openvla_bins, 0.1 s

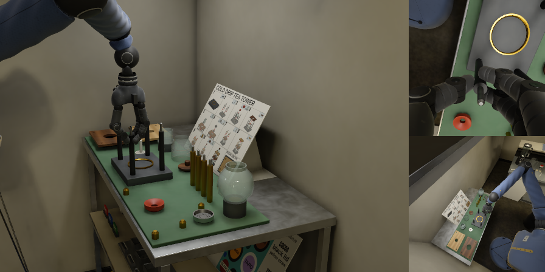R -243 5 1517, -1 95 30, 81 -17 56, 3, tips 0 -13 176, 15 11 177, -15 12 178. Base. Camera 643, 1 -95 -31

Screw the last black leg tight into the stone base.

128 128 128 128 128 128 8 128 127 128 128 130 128 128 129 128 128 128 128
